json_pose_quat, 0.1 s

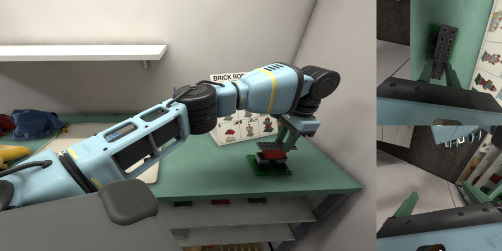R 270 -310 326, 0 0 -100, 0 100 0, 110. L 672 127 103, 0 1 -100, 64 77 1, 31. Base. Head 48 34. Camera 194 66 422, 55 62 -56, 75 -66 0
{"right": {"position": [0.270, -0.310, 0.326], "rotation": [0.000, 0.000, 1.000, 0.000], "gripper": 0.110}, "left": {"position": [0.672, 0.127, 0.103], "rotation": [0.000, -0.338, -0.941, -0.003], "gripper": 0.031}, "base": [0.000, 0.000, 0.000], "head": [0.845, 0.594]}

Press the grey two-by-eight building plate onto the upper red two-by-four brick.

{"left": {"position": [0.671, 0.127, 0.102], "rotation": [0.006, -0.338, -0.941, -0.001], "gripper": 0.045}}
